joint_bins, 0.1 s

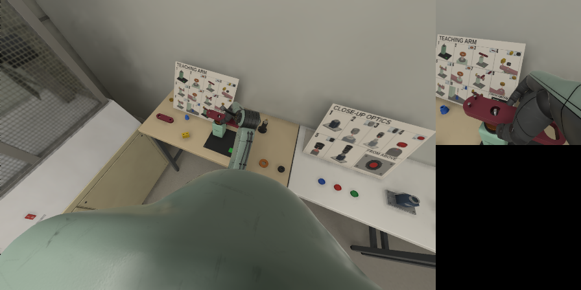R joints 0 12 122 20 -89 27, 614 126 170, 7 54 -84, 99 -13 0, 26, tips 20 25 148, 20 86 150, 8 55 76, -14 51 67. Torso joints 682. Base. Head 16 60. Camera 94 17 785, 48 13 -87, 27 -96 0

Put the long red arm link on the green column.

128 127 128 128 129 128 24 128 128 128 128 128 128 128 128 128 128 128 128 128 128 128 128 128 128
